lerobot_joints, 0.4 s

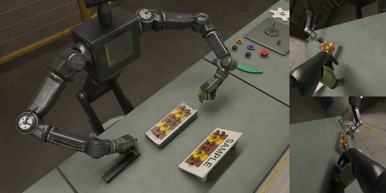R joints 17 65 -38 108 109 -46 -84, 392 -213 18, 27 24 -93, 1 97 26, 2, tips 18 35 105, 18 60 106, 6 43 73, -10 40 65, -21 39 59. L joints 71 59 -86 83 122 -68 -108, 468 270 50, 23 -11 -97, 43 90 0, 32, tips 15 -14 124, 15 -79 125, 7 -43 74, -10 -40 66, -21 -40 59. Torso joints 462. Base. Camera 872 -555 1066, -49 45 -75, 70 72 -3
{"right_j1.pos": 17.2, "right_j2.pos": 64.6, "right_j3.pos": -38.0, "right_j4.pos": 107.6, "right_j5.pos": 108.9, "right_j6.pos": -46.5, "right_j7.pos": -83.9, "right_grip.pos": 2, "right_thumb_x.pos": 17.6, "right_thumb_y.pos": 34.8, "right_thumb_z.pos": 105.2, "right_index_x.pos": 18.3, "right_index_y.pos": 59.7, "right_index_z.pos": 106.4, "right_middle_x.pos": 6.3, "right_middle_y.pos": 43.2, "right_middle_z.pos": 73.3, "right_ring_x.pos": -9.6, "right_ring_y.pos": 40.2, "right_ring_z.pos": 65.1, "right_little_x.pos": -21.3, "right_little_y.pos": 39.3, "right_little_z.pos": 58.8, "left_j1.pos": 70.9, "left_j2.pos": 59.0, "left_j3.pos": -85.7, "left_j4.pos": 83.1, "left_j5.pos": 122.3, "left_j6.pos": -68.3, "left_j7.pos": -108.5, "left_grip.pos": 33, "left_thumb_x.pos": 15.0, "left_thumb_y.pos": -14.2, "left_thumb_z.pos": 124.2, "left_index_x.pos": 15.3, "left_index_y.pos": -79.2, "left_index_z.pos": 125.2, "left_middle_x.pos": 6.6, "left_middle_y.pos": -43.3, "left_middle_z.pos": 73.8, "left_ring_x.pos": -9.7, "left_ring_y.pos": -40.3, "left_ring_z.pos": 65.8, "left_little_x.pos": -21.0, "left_little_y.pos": -39.5, "left_little_z.pos": 59.2, "t1.pos": 461.8, "forward.pos": 0.0, "left.pos": 0.0, "turn_left.pos": 0.0}

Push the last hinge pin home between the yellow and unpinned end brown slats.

{"right_j1.pos": 17.2, "right_j2.pos": 64.6, "right_j3.pos": -38.0, "right_j4.pos": 107.6, "right_j5.pos": 108.9, "right_j6.pos": -46.5, "right_j7.pos": -83.8, "right_grip.pos": 0, "right_thumb_x.pos": 17.8, "right_thumb_y.pos": 37.0, "right_thumb_z.pos": 104.8, "right_index_x.pos": 18.6, "right_index_y.pos": 57.4, "right_index_z.pos": 106.4, "right_middle_x.pos": 6.4, "right_middle_y.pos": 43.2, "right_middle_z.pos": 72.2, "right_ring_x.pos": -9.6, "right_ring_y.pos": 40.7, "right_ring_z.pos": 64.1, "right_little_x.pos": -21.5, "right_little_y.pos": 39.3, "right_little_z.pos": 57.8, "left_j1.pos": 70.9, "left_j2.pos": 59.0, "left_j3.pos": -85.7, "left_j4.pos": 83.1, "left_j5.pos": 122.3, "left_j6.pos": -68.3, "left_j7.pos": -108.5, "left_grip.pos": 34, "left_thumb_x.pos": 15.0, "left_thumb_y.pos": -13.9, "left_thumb_z.pos": 124.0, "left_index_x.pos": 15.3, "left_index_y.pos": -79.9, "left_index_z.pos": 125.1, "left_middle_x.pos": 6.6, "left_middle_y.pos": -43.5, "left_middle_z.pos": 73.5, "left_ring_x.pos": -9.7, "left_ring_y.pos": -40.3, "left_ring_z.pos": 65.4, "left_little_x.pos": -20.7, "left_little_y.pos": -39.5, "left_little_z.pos": 59.2, "t1.pos": 461.8, "forward.pos": 0.1, "left.pos": 0.0, "turn_left.pos": 0.0}
